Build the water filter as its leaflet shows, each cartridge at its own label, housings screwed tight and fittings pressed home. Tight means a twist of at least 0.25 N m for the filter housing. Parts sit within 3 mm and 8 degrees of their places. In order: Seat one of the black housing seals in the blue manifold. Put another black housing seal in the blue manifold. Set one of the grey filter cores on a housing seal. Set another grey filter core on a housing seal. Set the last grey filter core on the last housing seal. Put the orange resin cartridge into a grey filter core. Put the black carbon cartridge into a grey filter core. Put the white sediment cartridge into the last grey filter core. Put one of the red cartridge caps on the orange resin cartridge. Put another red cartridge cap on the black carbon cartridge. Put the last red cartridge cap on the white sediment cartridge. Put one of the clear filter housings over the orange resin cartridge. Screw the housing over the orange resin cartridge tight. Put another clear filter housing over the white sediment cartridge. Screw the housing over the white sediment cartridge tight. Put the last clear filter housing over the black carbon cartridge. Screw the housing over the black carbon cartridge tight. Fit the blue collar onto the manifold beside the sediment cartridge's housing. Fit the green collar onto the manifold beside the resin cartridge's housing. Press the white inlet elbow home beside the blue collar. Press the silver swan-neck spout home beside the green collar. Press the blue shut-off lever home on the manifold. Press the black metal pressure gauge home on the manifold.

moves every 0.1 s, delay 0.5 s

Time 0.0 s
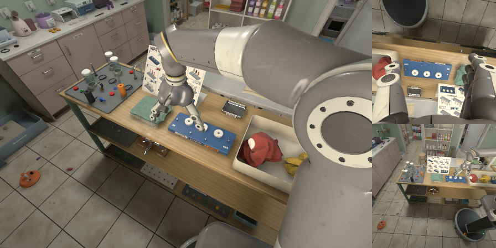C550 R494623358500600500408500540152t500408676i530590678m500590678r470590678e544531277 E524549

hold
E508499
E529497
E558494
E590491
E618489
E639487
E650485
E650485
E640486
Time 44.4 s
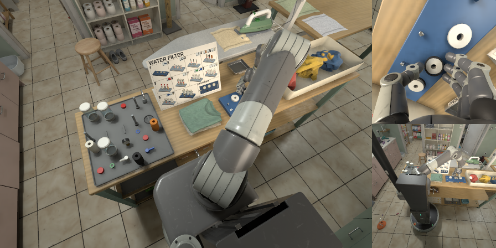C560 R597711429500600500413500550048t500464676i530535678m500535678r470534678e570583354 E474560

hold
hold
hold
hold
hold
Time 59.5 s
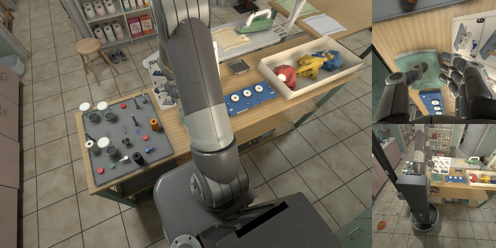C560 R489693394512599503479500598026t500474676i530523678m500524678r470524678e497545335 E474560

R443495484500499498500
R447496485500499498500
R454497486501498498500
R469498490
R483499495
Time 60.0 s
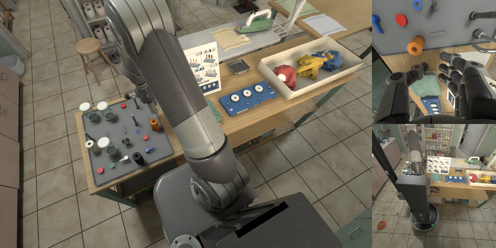C560 R460690385516599504476500597024t500475676i530522678m500523678r470523678e480547327 E474560

R493500498
R497501500
hold
R500500500
hold
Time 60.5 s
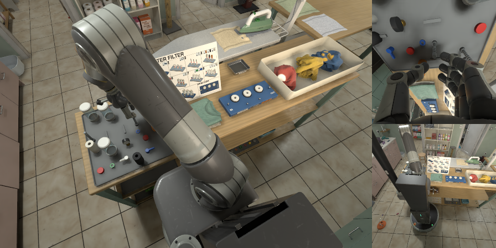C560 R432688377520598505474500596023t500476676i530522678m500523678r470522678e467553321 E474560

hold
hold
R500507500
R500516501
R500528501
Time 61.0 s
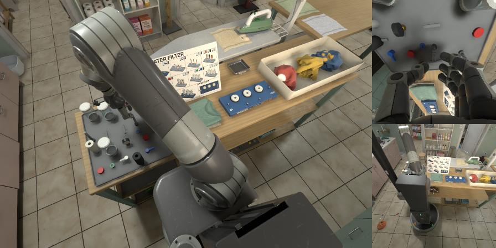C560 R429688376520598505474500597023t500476676i530522678m500523678r470522678e466553321 E474560

R500536500
R501536499500500500500
R501530500500500500500t500504500i500496500m500496500r500496500
R500521500t500505500i500495500m500495500r500495500
R500514500i500495500r500495500
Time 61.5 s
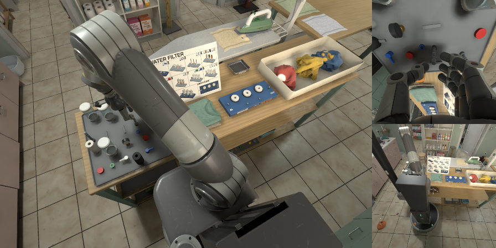C560 R429692376520598505474500596023t500476676i530522678m500523678r470522678e464555322 E474560

Rt500505500i500495500m500495500r500495500
R500501500t500501500i500499500m500499500r500499500
Rt500504498i500498499m500498499r500498499
Rt500501500i500499500r500499500
R500499500t500503499i500498499m500498499r500498499
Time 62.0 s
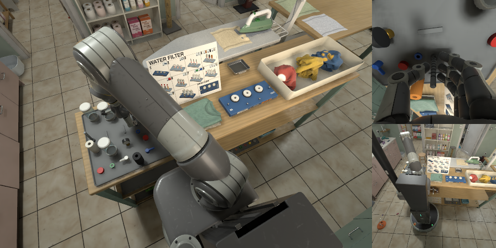C560 R429709376520598505474501597017t500479676i530519678m500519678r470519678e459566327 E474560

R500492500t500505498i500497499m500497499r500497499
R502485500t500507498i500497499m500496499r500497499
R508479502t500505498
R517477506
R533479512i500499500m500495499r500499500
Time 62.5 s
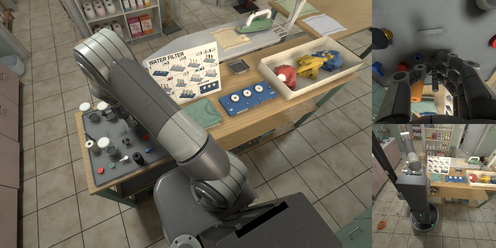C560 R429710376520598505474500597010t500483675i530515678m500516677r470516678e458567327 E474560

R548484516t500503499e529479509
R556488518m500494498
R559491520i500499500r500499500
R560494520
R559496519t500504499
